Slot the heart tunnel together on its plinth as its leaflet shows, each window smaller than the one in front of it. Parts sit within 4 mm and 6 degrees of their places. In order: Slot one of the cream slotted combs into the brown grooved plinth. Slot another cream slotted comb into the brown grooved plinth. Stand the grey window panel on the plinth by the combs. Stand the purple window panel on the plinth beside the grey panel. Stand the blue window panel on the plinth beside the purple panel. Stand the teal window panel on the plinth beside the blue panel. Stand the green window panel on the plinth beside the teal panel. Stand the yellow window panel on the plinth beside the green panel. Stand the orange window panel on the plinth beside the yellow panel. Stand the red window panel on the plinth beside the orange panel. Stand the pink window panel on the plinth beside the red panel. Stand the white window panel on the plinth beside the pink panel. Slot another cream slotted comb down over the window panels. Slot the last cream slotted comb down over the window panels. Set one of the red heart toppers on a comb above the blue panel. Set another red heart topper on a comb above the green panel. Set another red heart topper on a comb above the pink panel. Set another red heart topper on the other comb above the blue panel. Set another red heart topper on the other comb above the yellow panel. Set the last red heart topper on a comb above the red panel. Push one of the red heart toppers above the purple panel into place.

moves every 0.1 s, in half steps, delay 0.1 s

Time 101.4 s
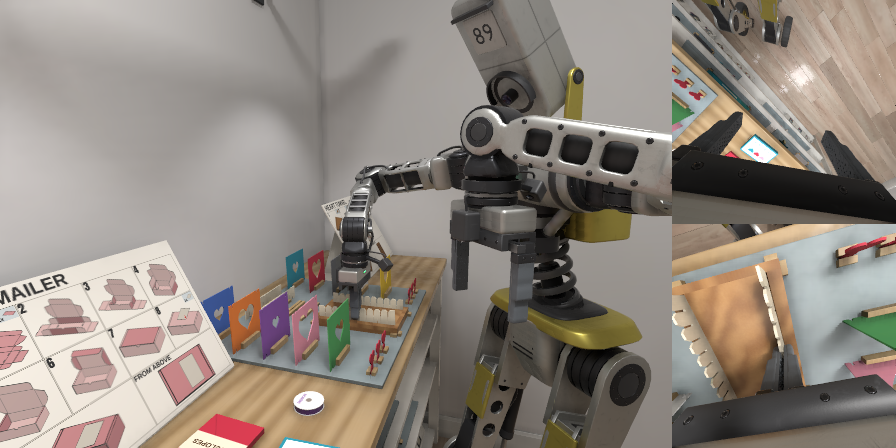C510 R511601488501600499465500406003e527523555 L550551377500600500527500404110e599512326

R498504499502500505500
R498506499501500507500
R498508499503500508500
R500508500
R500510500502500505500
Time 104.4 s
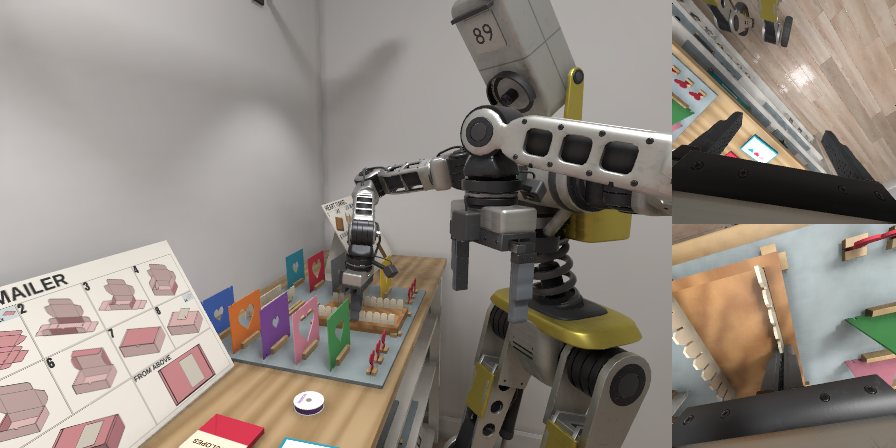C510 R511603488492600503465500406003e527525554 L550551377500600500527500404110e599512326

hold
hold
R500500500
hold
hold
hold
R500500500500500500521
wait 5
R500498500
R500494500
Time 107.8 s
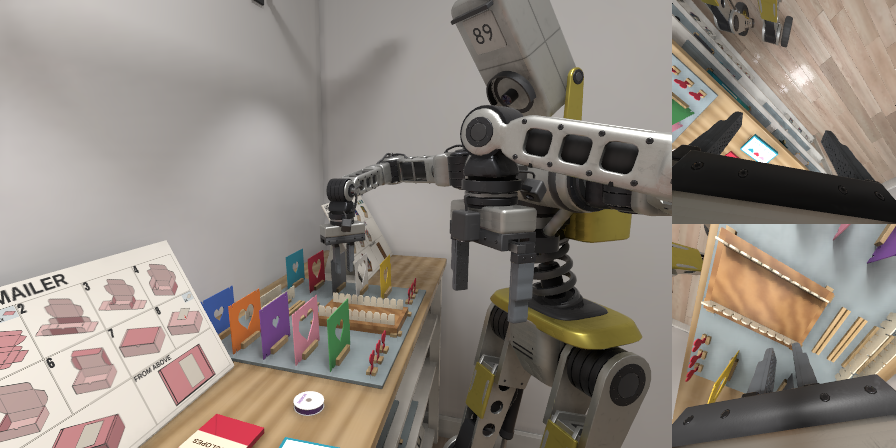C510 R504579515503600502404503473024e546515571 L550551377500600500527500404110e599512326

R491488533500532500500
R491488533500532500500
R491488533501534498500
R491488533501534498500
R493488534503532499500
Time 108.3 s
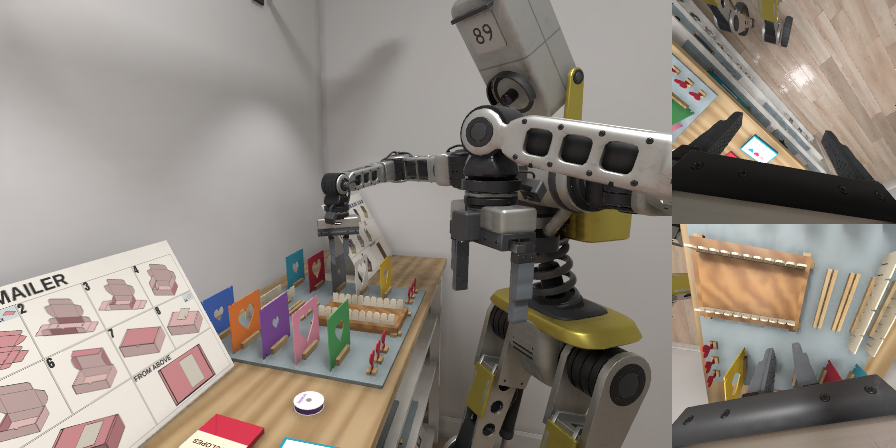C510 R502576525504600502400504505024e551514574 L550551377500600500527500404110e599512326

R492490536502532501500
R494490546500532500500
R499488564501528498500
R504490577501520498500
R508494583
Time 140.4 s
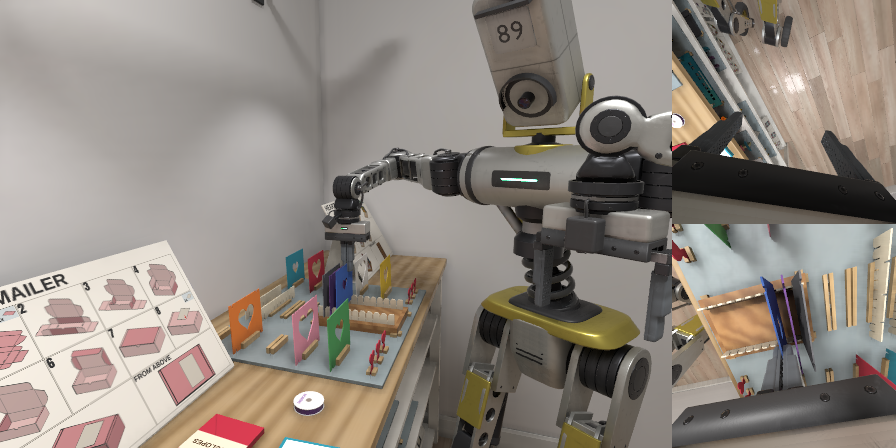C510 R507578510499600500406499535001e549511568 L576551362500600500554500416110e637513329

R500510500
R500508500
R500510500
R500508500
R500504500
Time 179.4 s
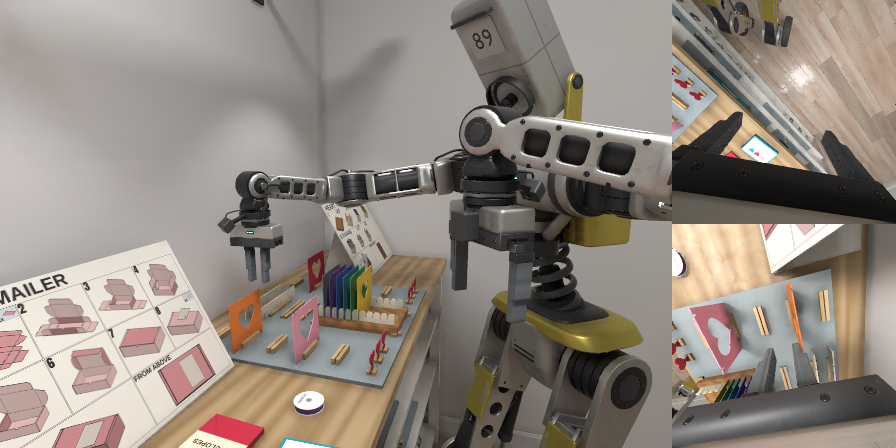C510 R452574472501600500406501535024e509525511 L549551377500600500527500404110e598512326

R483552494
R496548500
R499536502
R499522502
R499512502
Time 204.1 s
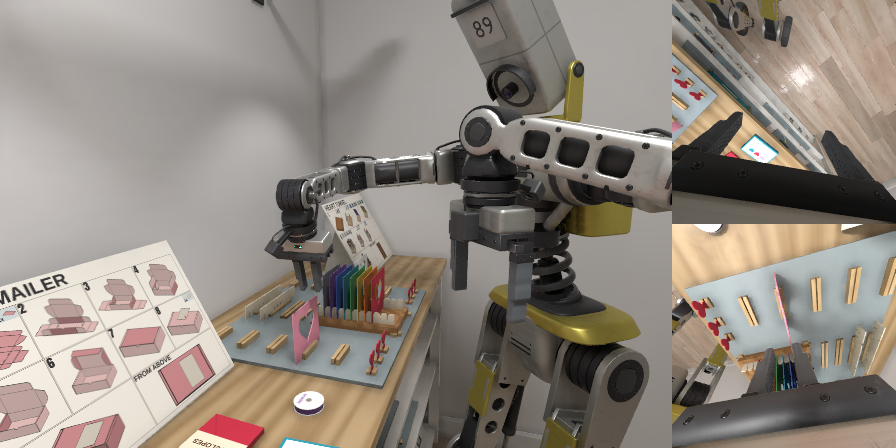C510 R484575458510596526406500535024e509517508 L549551377500600500527500404110e598513327

R496548498
R500538500
R500522500
R502514501
hold
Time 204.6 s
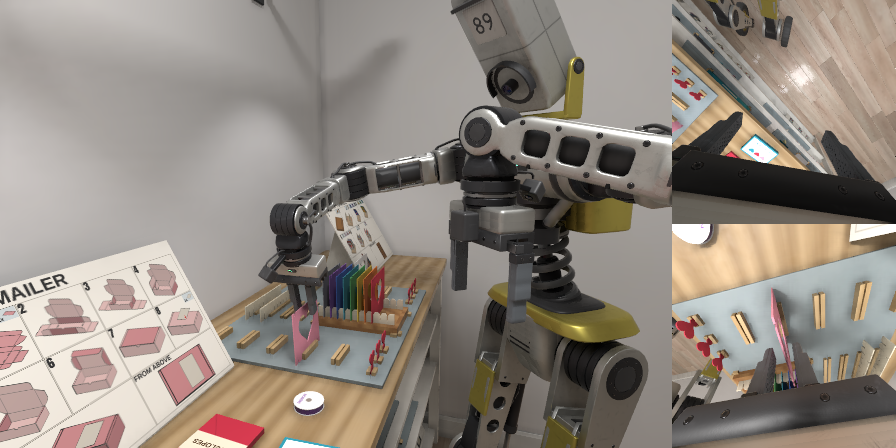C510 R483585458510596526406500535024e509520507 L549551377500600500527500404110e598512326

hold
hold
R500500500500500500476
hold
hold
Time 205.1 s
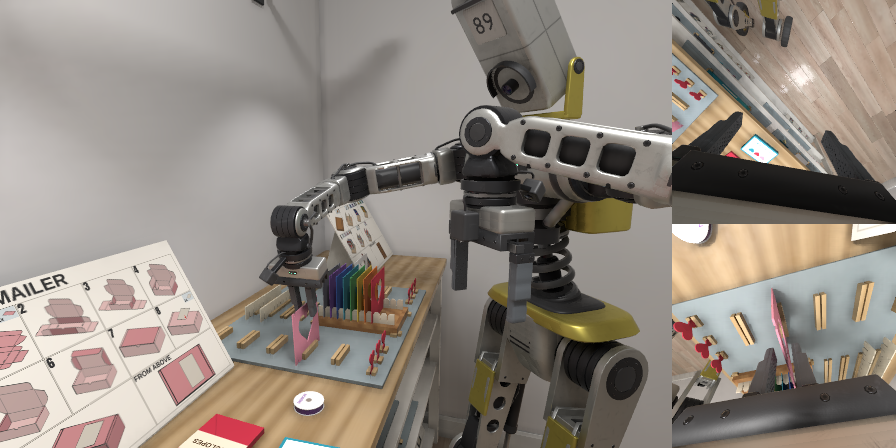C510 R483586458510596526406500535002e510520507 L549551377500600500527500404110e598512326

hold
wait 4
R500494500
R500486500
R500476500
R500466500
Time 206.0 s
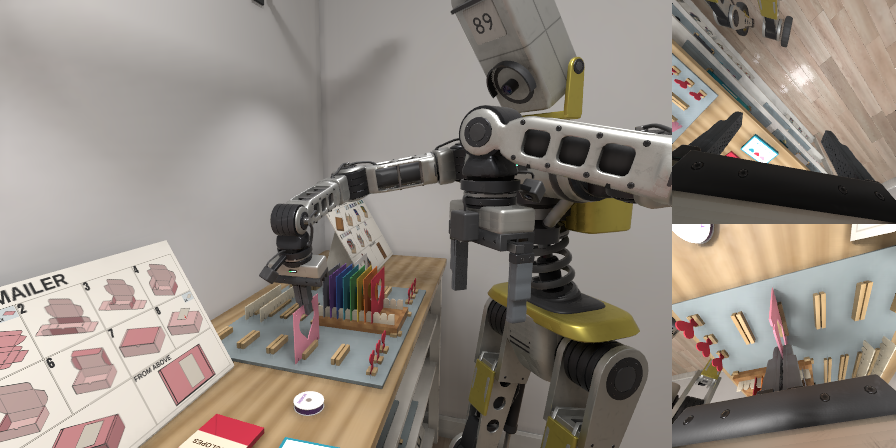C510 R483584458510596525406500535001e509519508 L549551377500600500527500404110e598512326

R500450500
R500434500
R502422501
R502414501
R504412502e501420503
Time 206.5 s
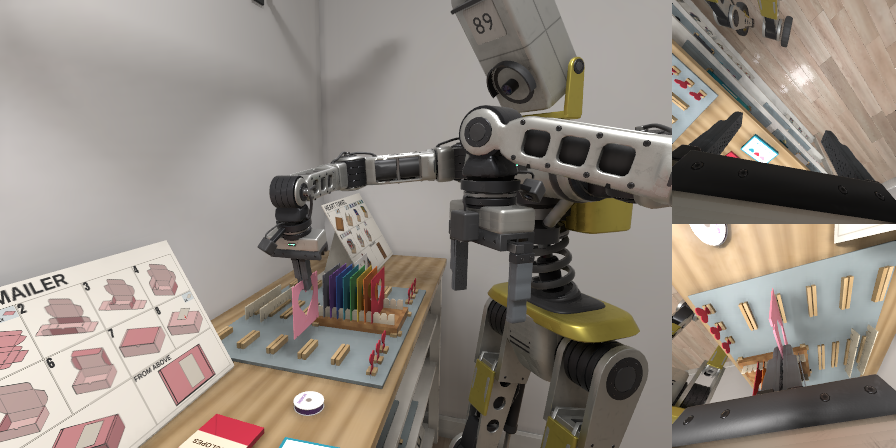C510 R484567458509596525406500535001e509510509 L549551377500600500527500404110e598512326

R508416506e506408505
R525430518e511424523
R544450533e515440544
R557472548
R565494554
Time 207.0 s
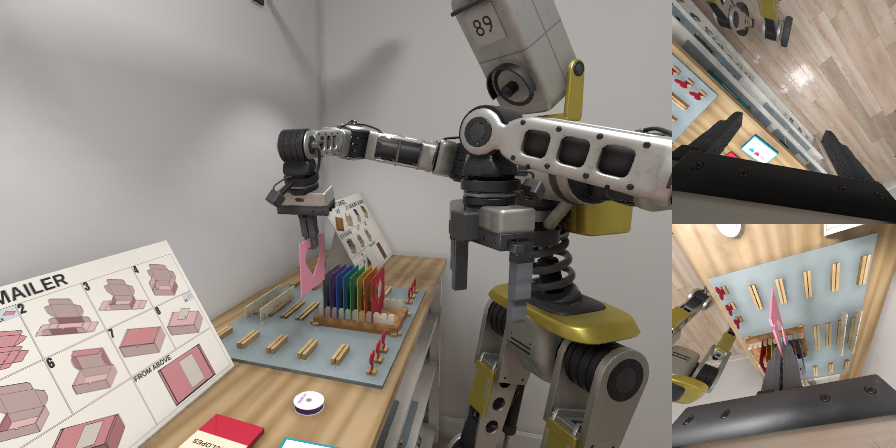C510 R491548463509596525406499535001e512491519 L549551377500600500527500404110e598513327

R567502555
R569502556
R570500554e524494562
R569500551
R569502551
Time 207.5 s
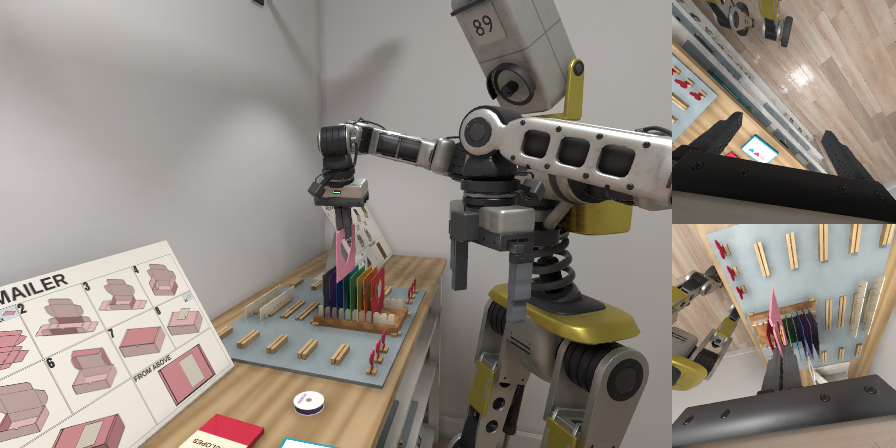C510 R510548479509596525406500535001e518490537 L549551377500600500527500404110e598513326

R571502552
R564500547
R552498539
R540498532
R531500523
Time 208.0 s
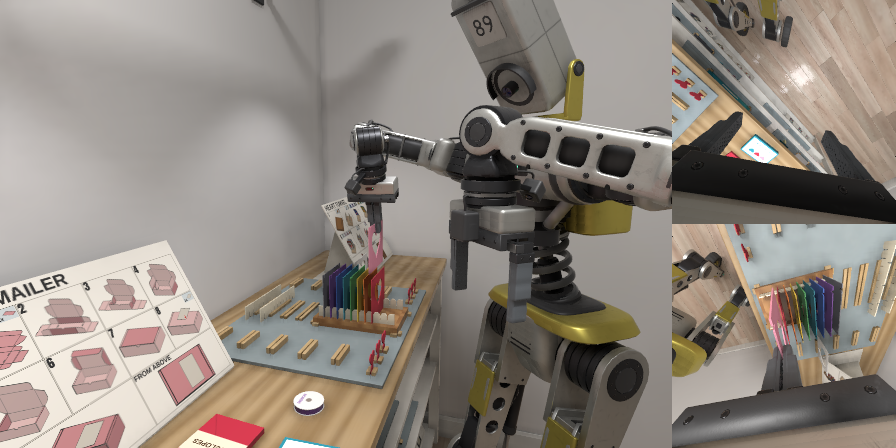C510 R526548491509596525406500535001e525492550 L549551377500600500527500404110e598513326

R520502514
R511502509
R506506505
R502514501
R500530500
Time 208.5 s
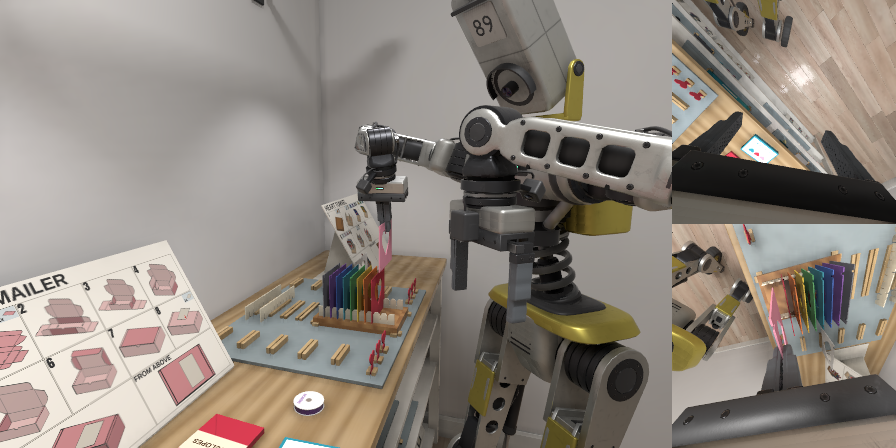C510 R531549494509596525406500535001e526494552 L549551377500600500527500404110e598513327

R499544502e496512498
R499560502
R499572502
R498566499
R498550499
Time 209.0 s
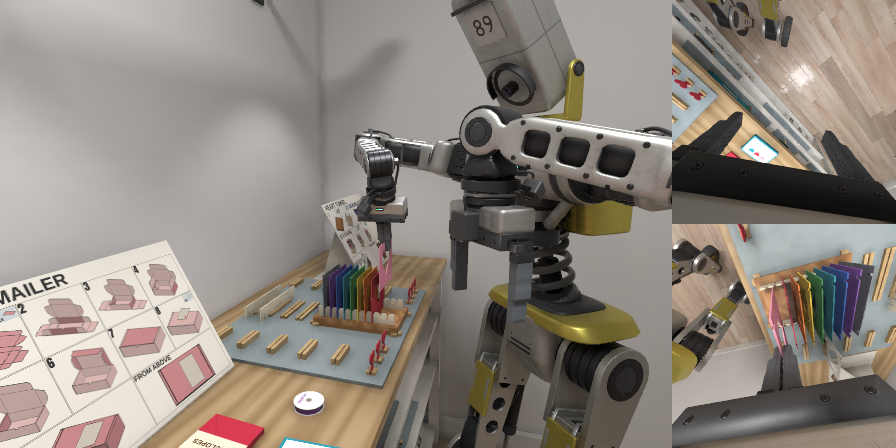C510 R530564495510596526406500535001e524500551 L549551377500600500527500404110e598513327

R500536500
R499526502
R499516502
R500510500
hold
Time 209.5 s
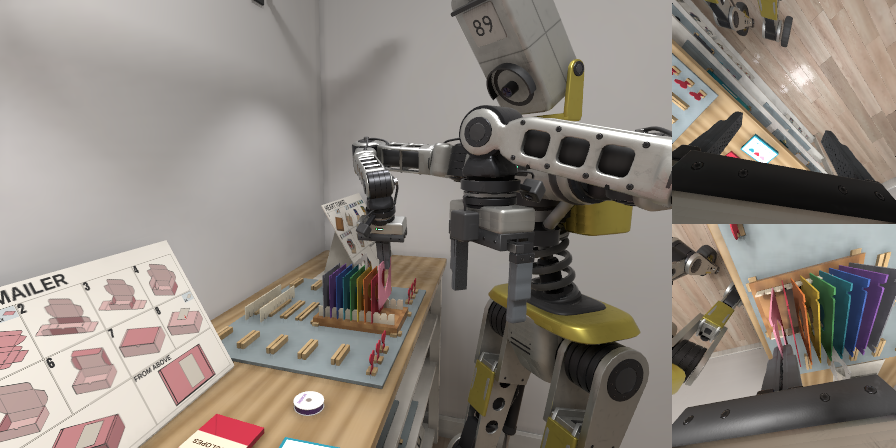C510 R530572495510596526406500535001e523503551 L549551377500600500527500404110e598513327

hold
hold
R500502500
R500506500
R500510500
R500510500
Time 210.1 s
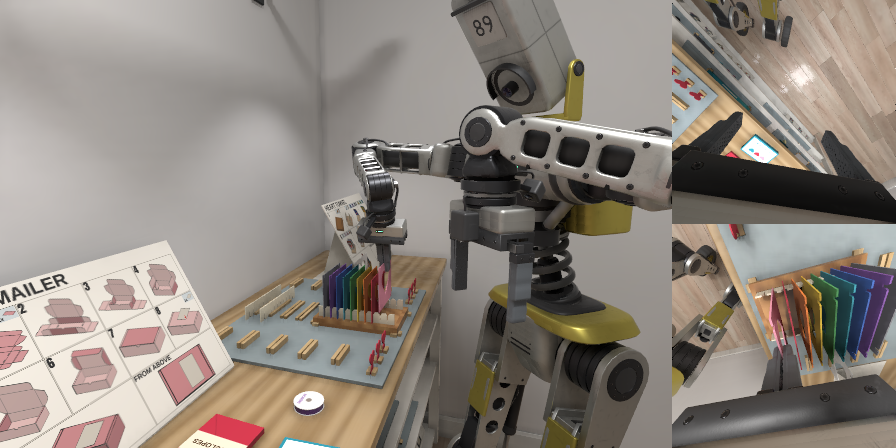C510 R530574495510596526406500535001e523504551 L549551377500600500527500404110e598513327

R500510500
R500510500
R500510500
R500512500
R500512500
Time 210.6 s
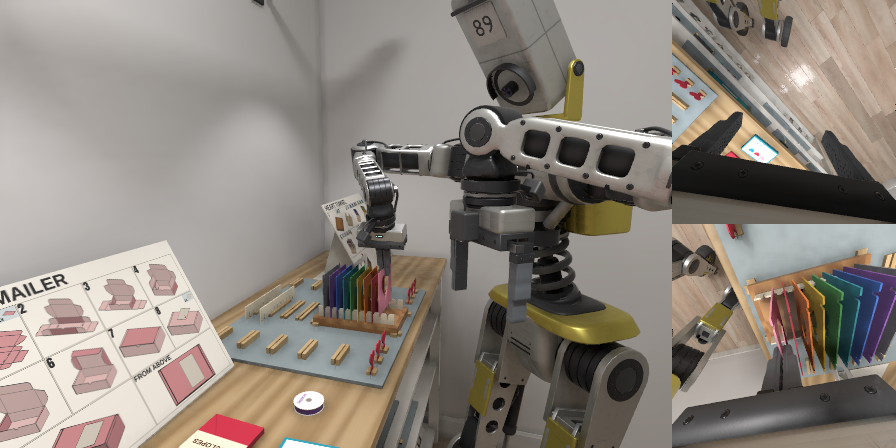C510 R530577495510596526406500535001e523505550 L549551377500600500527500404110e598513327

R501510498
R501510498
R500510500e496496494
R500510500 Le500500500
R500510500499498502500
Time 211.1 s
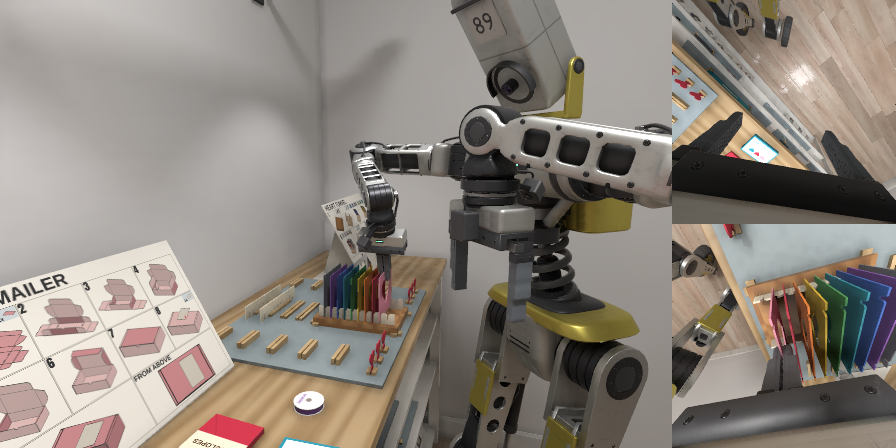C510 R530580495509596526406500535001e522506549 L549551377499600500527500404110e598512326

R499508502
R497504501
R500506500
R500504500
hold
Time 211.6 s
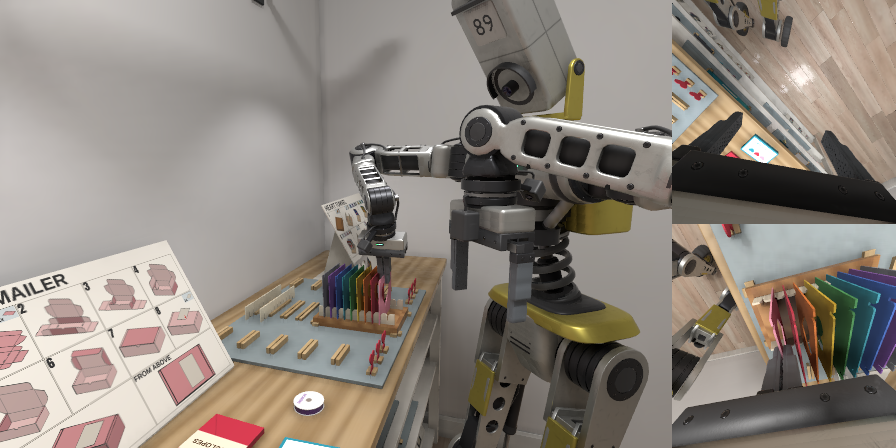C510 R530581495509596526406499534001e522507549 L549551377500600500527500404110e598513327

hold
R500500500
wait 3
R500500500500500500514
R500500500500500500507
hold
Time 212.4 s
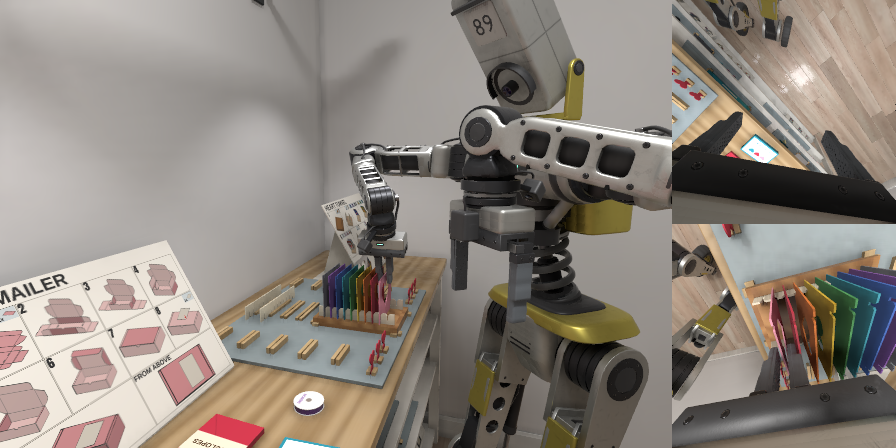C510 R530581495509596526406499534011e522507549 L549551377500600500527500404110e598513327

hold
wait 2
R500498500
R500494500
R500486500
R500476500
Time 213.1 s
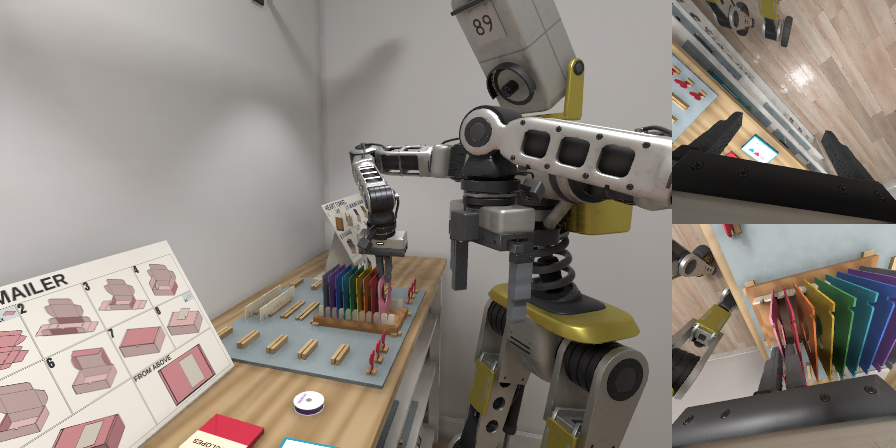C510 R530579495509596526406499534006e522506550 L549551377500600500527500404110e598513327

R500468500
R500466500
R499474502
R499488502
R500496500
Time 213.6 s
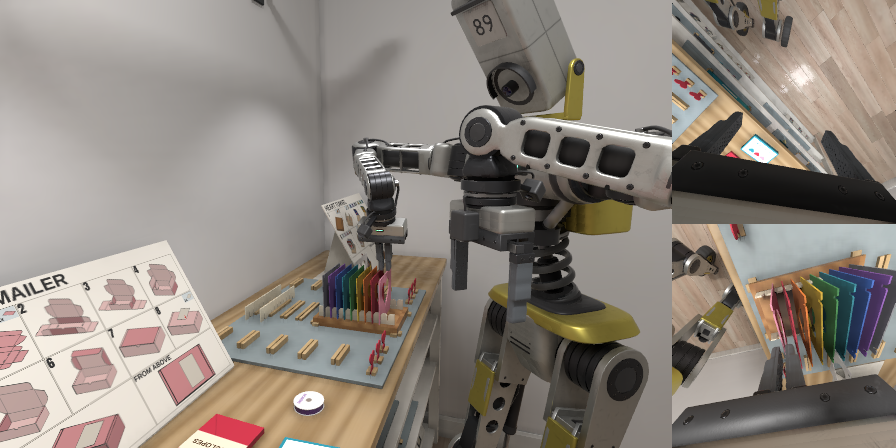C510 R530572495509596525406499534006e524503551 L549551377500600500527500404110e598513327

hold
hold
R499500511503502499518
R498498523505502498500
R494496537508500497500
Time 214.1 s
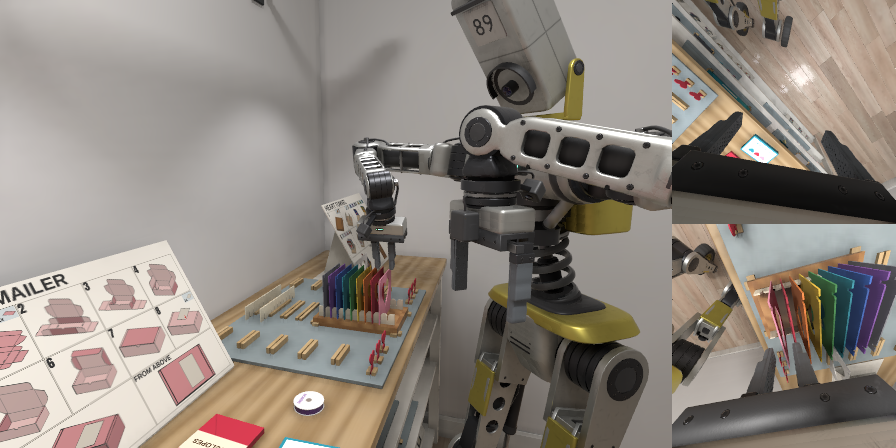C510 R530572496509596527406499535024e524503552 L549551377500600500527500404110e598513327

R493494549511500496500
R489492563511500496500
R485494575511500496500
R486498579508500497500
R486500579505500498500
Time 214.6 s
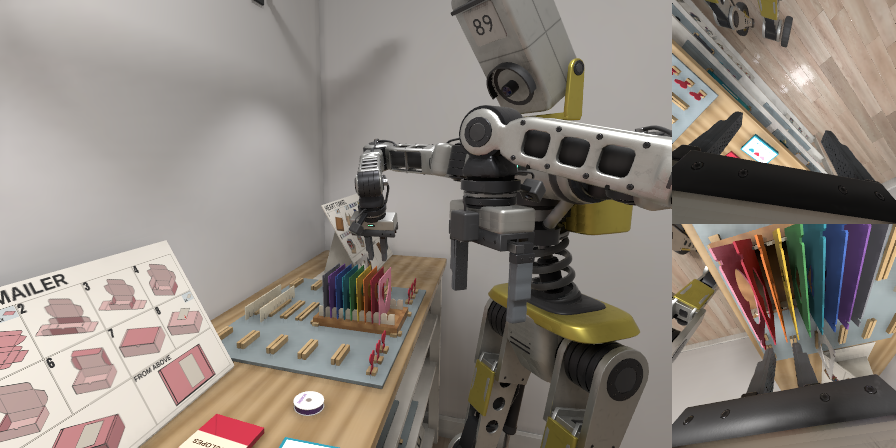C510 R527570515513593536406500535024e536505564 L549551377500600500527500404110e598513327

R486502579
R486502579
R486502579
R483502576
R484502574
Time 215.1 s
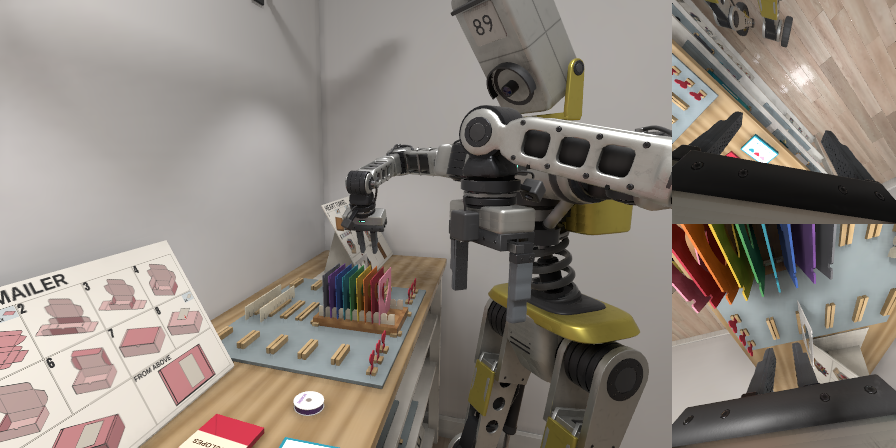C510 R522571537513592536406500535024e555509576 L549551377500600500527500404110e598513327

R486504573
R488518569
R489534559
R495544535
R500548513
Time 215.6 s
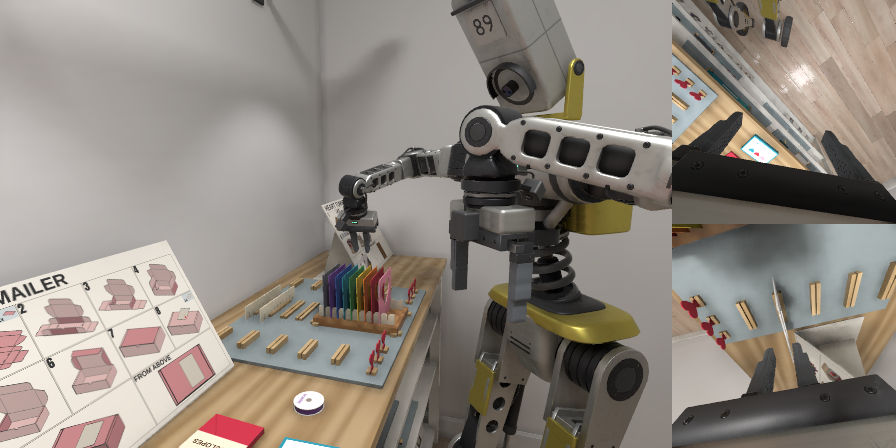C510 R519578554514592536406500535024e565511579 L549551377500600500527500404110e598513327

R502542501
R501532498
R500520500
R500510500
hold
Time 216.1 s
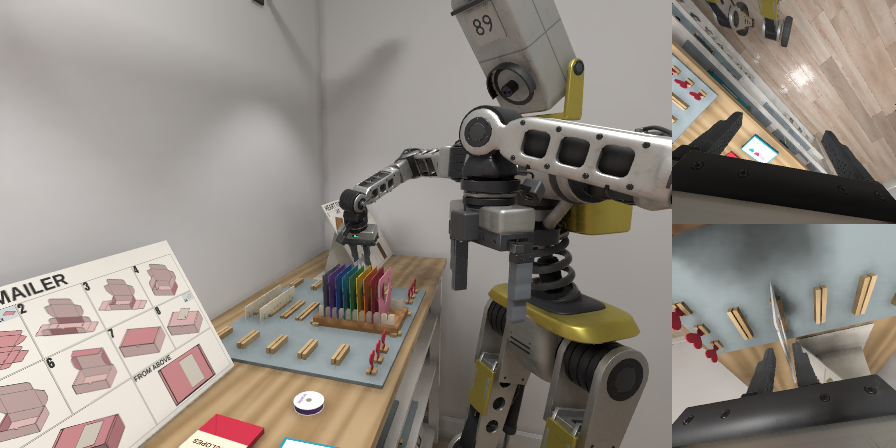C510 R519585554513592537406500535024e563511578 L549551377500600500527500404110e598513327

hold
hold
R500502500500500500476
hold
R500500500
hold
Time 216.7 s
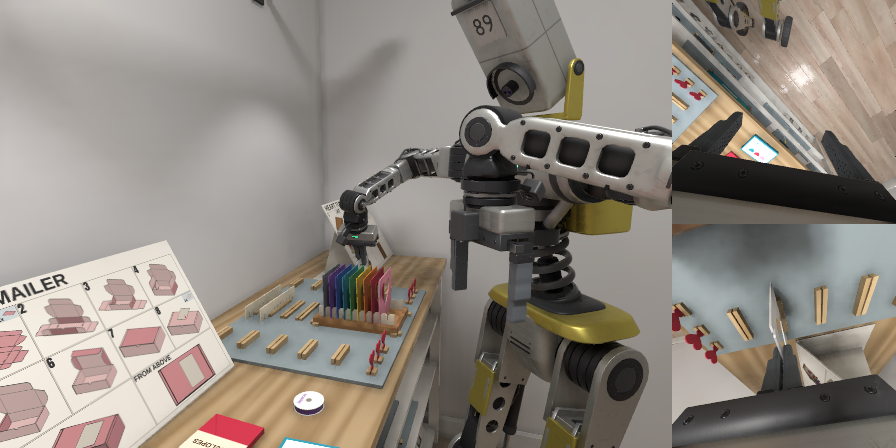C510 R519586554513592537406500535001e563511578 L549551377500600500527500404110e598513327

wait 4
R500494500
R500488500
R501478498
R501468498
R500454500
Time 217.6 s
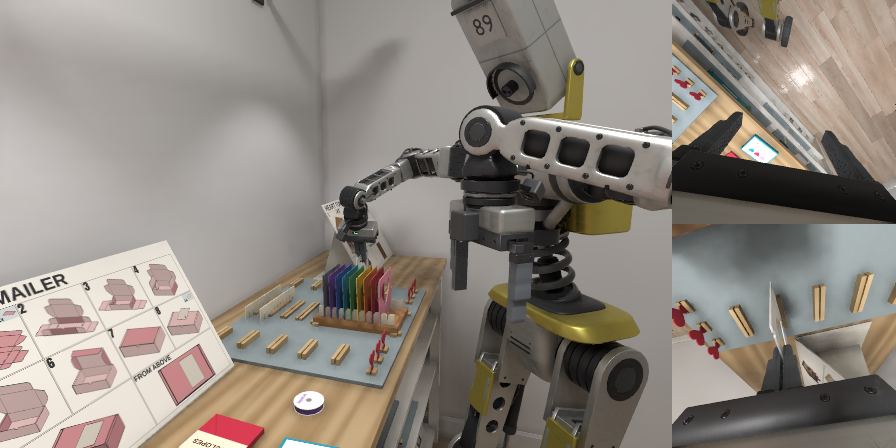C510 R519581554513592537406499535001e565511579 L549551377500600500527500404110e598513327

R500440500
R500428500
R499420502
R500418500
R501422498
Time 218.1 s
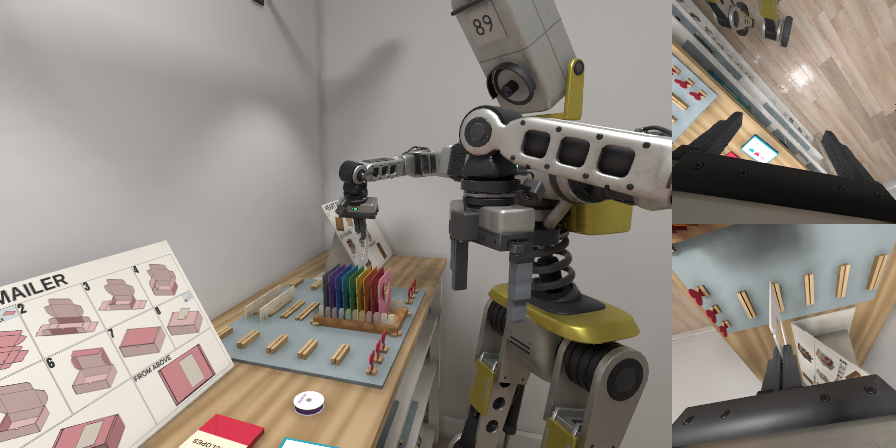C510 R519561554513592537406499535001e568511579 L549551377500600500527500404110e598513327

R503444495
R503468488
R503478484
R506480483
R506480483
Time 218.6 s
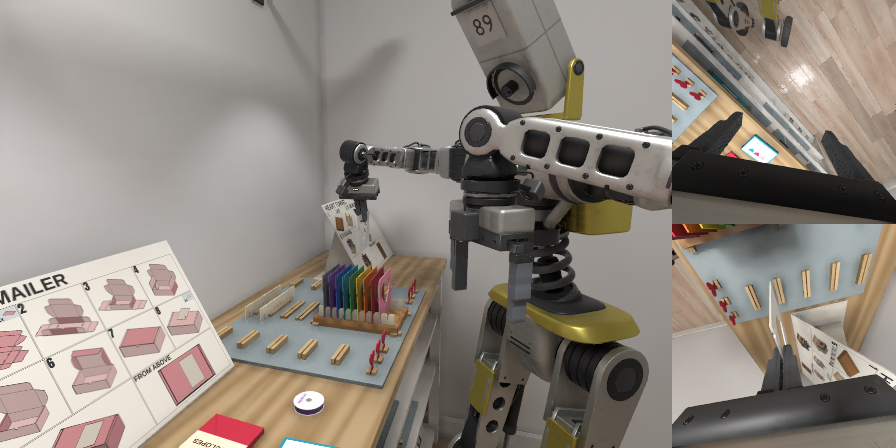C510 R521550550513592537406500535001e566507579 L549551377500600500527500404110e598513327

R504482482
R504490478
R505496476
R505498476
R506500477
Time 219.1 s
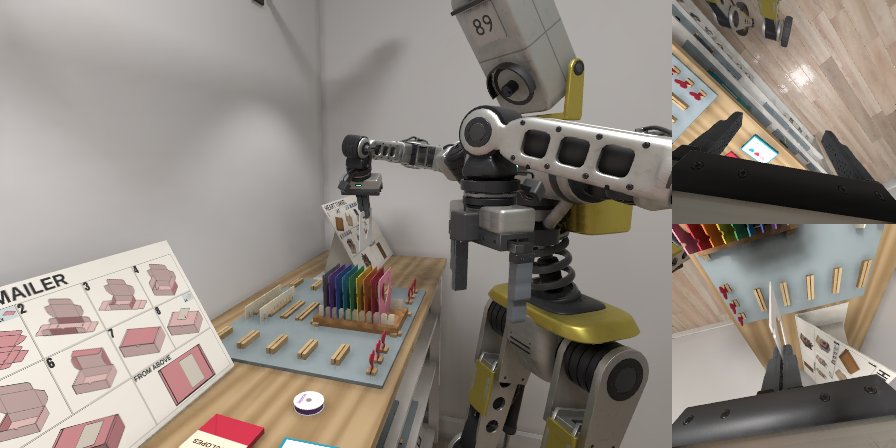C510 R522548545513592537406499535001e563504578 L549551377500600500527500404110e598513327

R506500477
R505498474
R505498474
R505500469e483458490
R507500466
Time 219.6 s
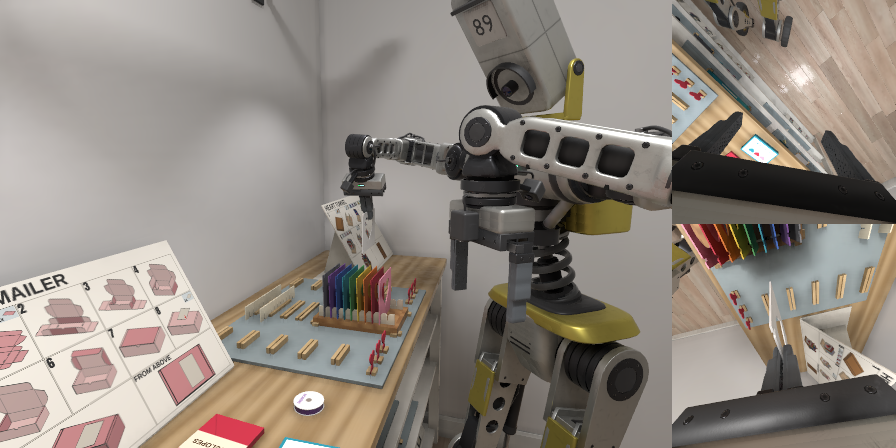C510 R524548537513592537406499535001e558498576 L549551377500600500527500404110e598513327

R506502468
R505500469e486440478
R509502456
R517502435
R521500421
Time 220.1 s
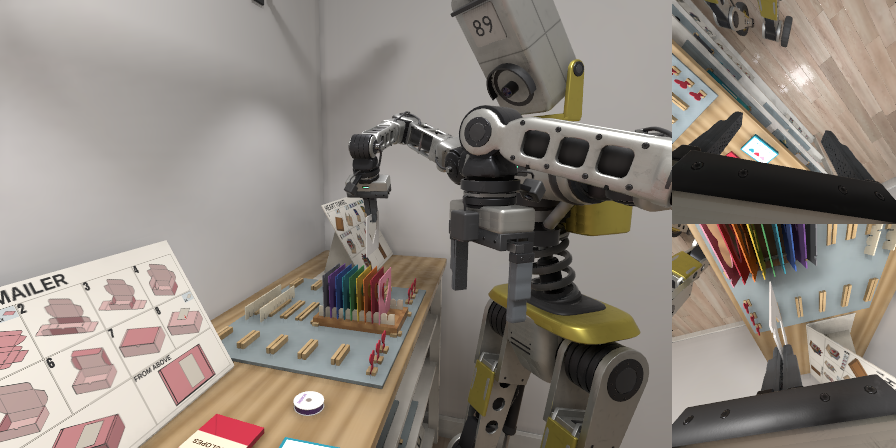C510 R527548525513592537406499535001e551479567 L549551377500600500527500404110e598513327

R521498417
R520498419e447452429
R520500419
R518502427e457472432
R516500437e460496449
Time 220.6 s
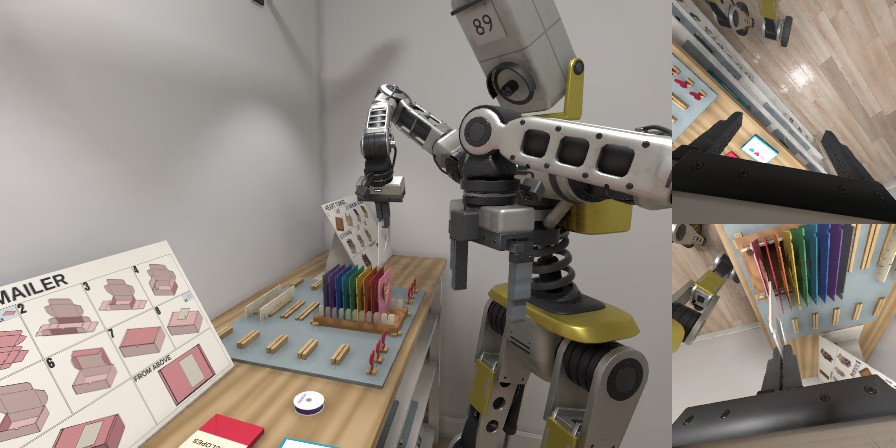C510 R532548503513592538406499535001e537465546 L549551377500600500527500404110e598513327

R510500450e465512466
R506500463e469516477
R505500476e478516486
R503502484e485514493
R502506492
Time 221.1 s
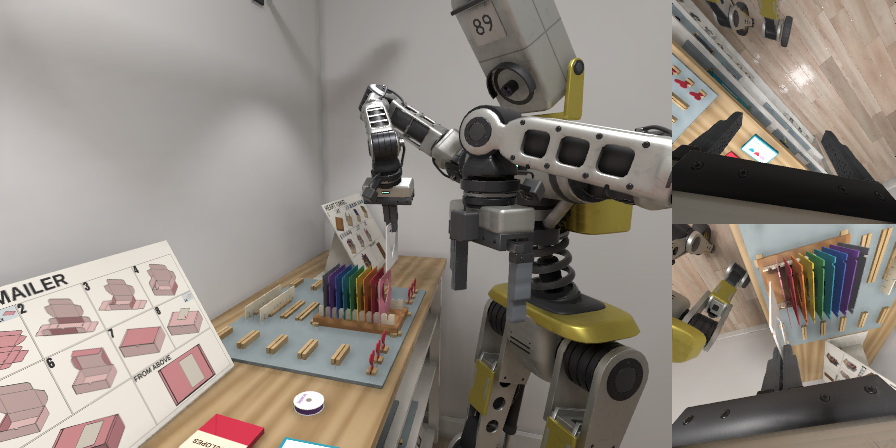C510 R535548494513592537406499535001e529469539 L549551377500600500527500404110e598513327

R499510497
R500524500
R501538503
R499556502
R497572501e468534479
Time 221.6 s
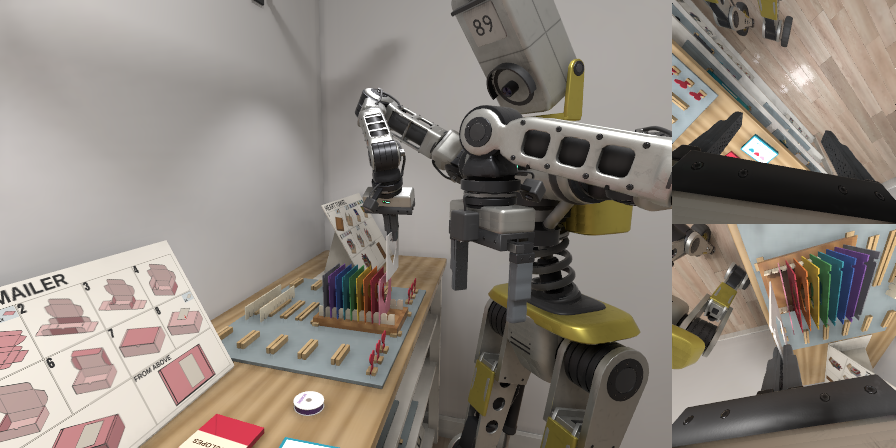C510 R535557493513592537406500535001e526472536 L549551377500600500527500404110e598513327

R500568500
R500554500
R500540500
R500530500
R500518500
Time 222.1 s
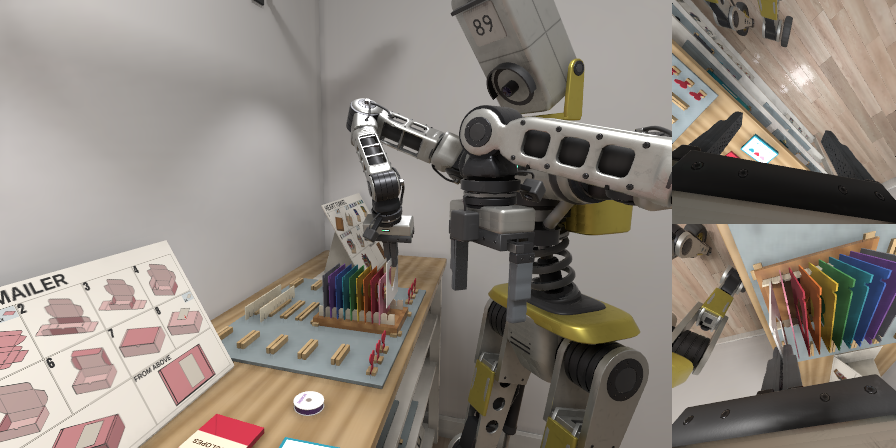C510 R535571494513592537406500535001e519479531 L549551377500600500527500404110e598513327

R501510498
hold
R500502500
hold
hold
hold
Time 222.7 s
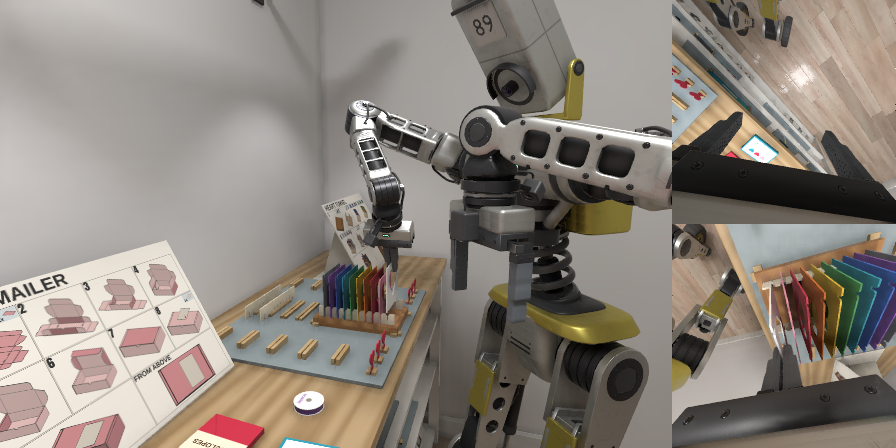C510 R535573493513592537406500535001e519480531 L549551377500600500527500404110e598513327

R500502500
R498506499
R498508499
R500510500
R500510500
R500510500
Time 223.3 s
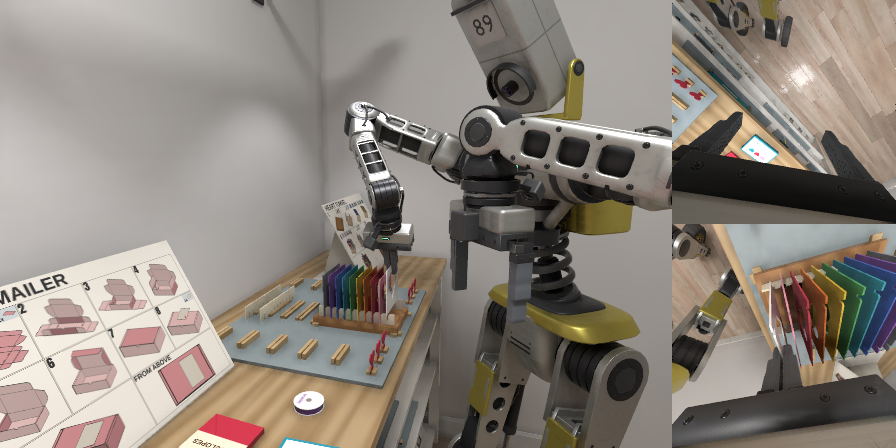C510 R534575493513592537406499535001e518481530 L549551377500600500527500404110e598513327

R501510498
R501510498
R500508500
R499508502
R499510502
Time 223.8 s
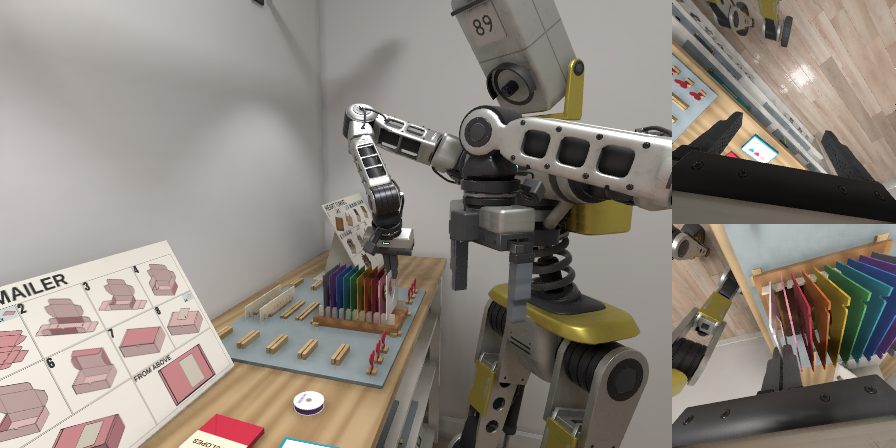C510 R535578493513592537406500535001e517482528 L549551377500600500527500404110e598513327

R500510500
R500510500
R500510500
R500508500
R500506500e497510501
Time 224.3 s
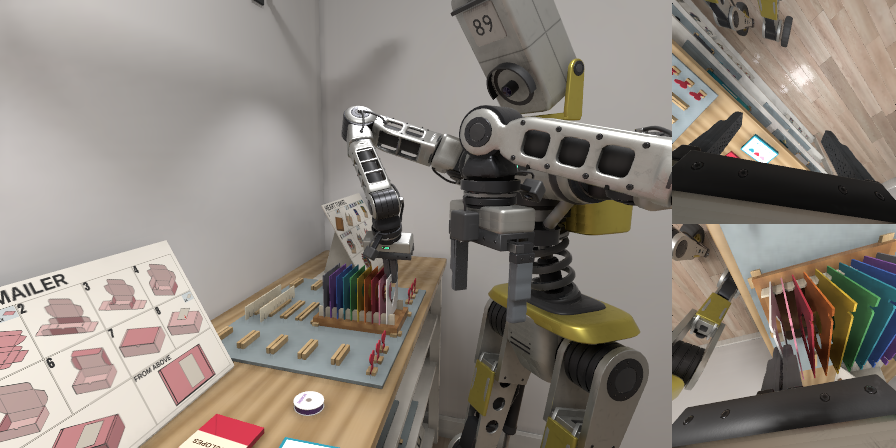C510 R534580493513592537406500535001e516484527 L549551377500600500527500404110e598513327

R498504499
R500504500
R500502500
hold
hold
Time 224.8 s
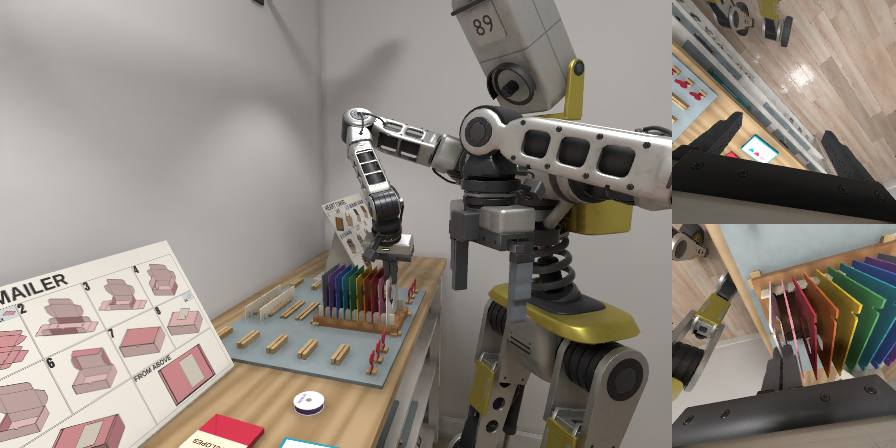C510 R534581493513592537406499535001e516485528 L549551377500600500527500404110e598513327

R500502500500500500514
R500502500500500500507
hold
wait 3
R500498500
R500492500
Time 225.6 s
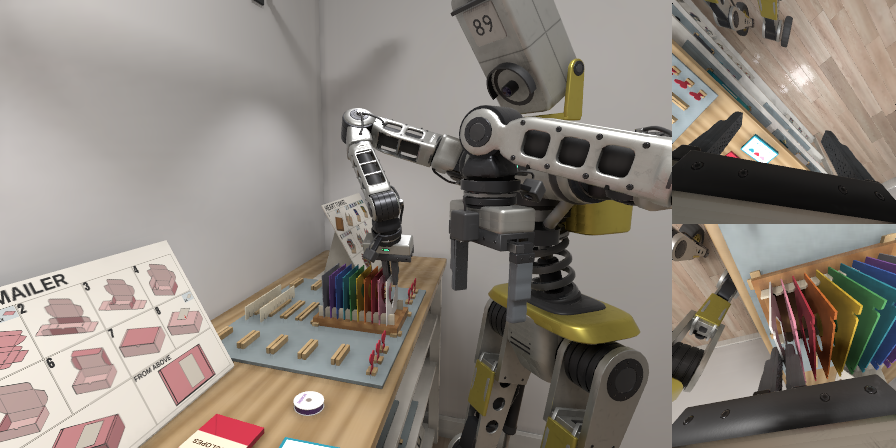C510 R534581493513592537406500535007e516485528 L549551377500600500527500404110e598513327

R500484500
R500476500
R500470500
R502468501
R501472503
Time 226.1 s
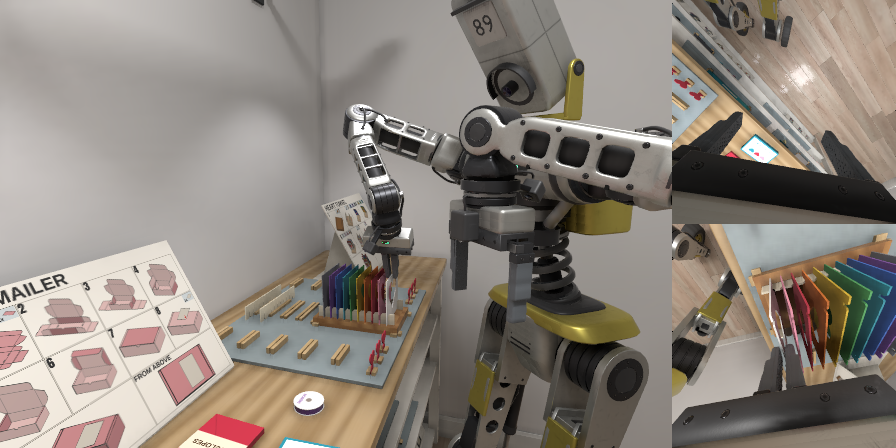C510 R534575493513592537406499535007e518481530 L549551377500600500527500404110e598513327

R499484502
hold
hold
hold
hold
R497500501
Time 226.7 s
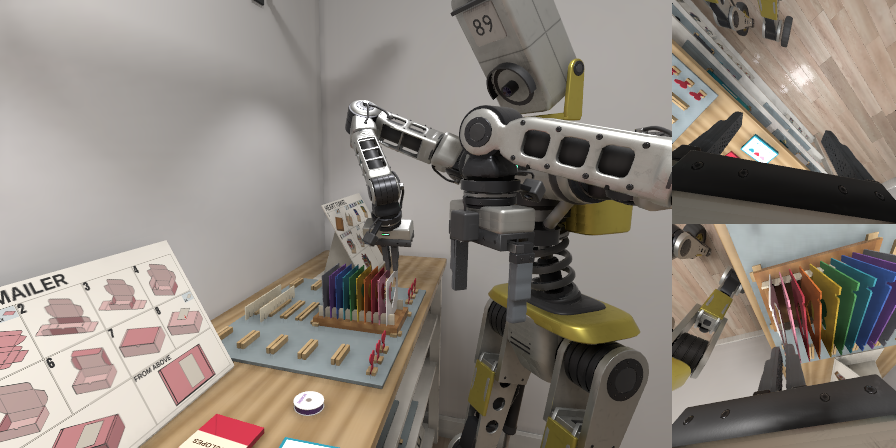C510 R534572494513592537406499535007e519479531 L549551377500600500527500404110e598513327

R493498506501502503500
R486494511500504504500
R478492514500506504500
R472492518502508505500e513488515
R467488524503508508500
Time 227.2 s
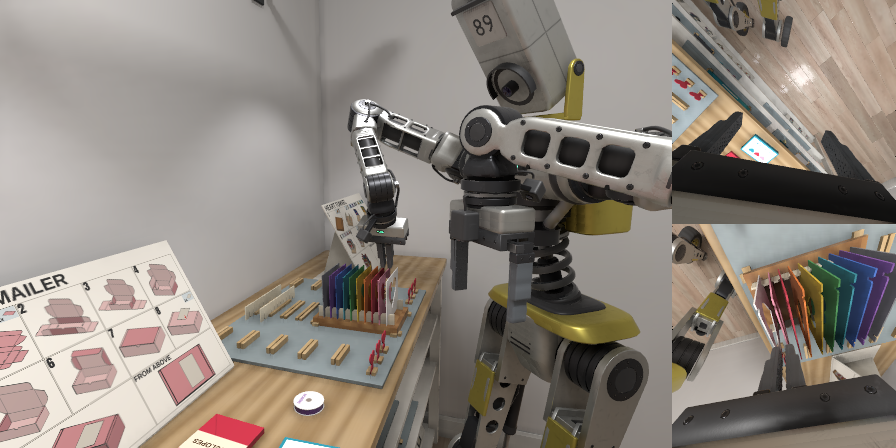C510 R530571497512592537408496539007e522478535 L549551377500600500527500404110e598513327

R460486530502510510500e521482525
R456482537501514512500
R455480541501514512500e531480532
R452478546501516512500e534478531
R452474551501518512500
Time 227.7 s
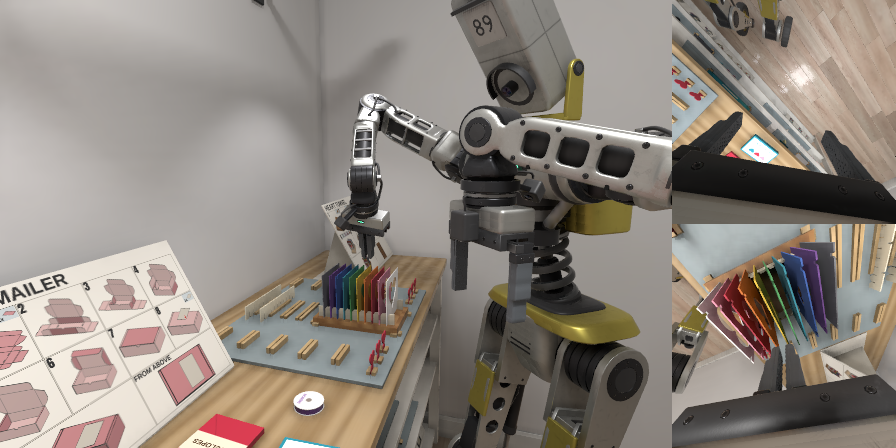C510 R518565507507593536415486551007e529473544 L549551377500600500527500404110e598513327

R454472558500518513500e543486542
R458474562499520513500e549488542
R461472566497520512500e550494545
R464474569495520511500e551500548
R470478570493520510500
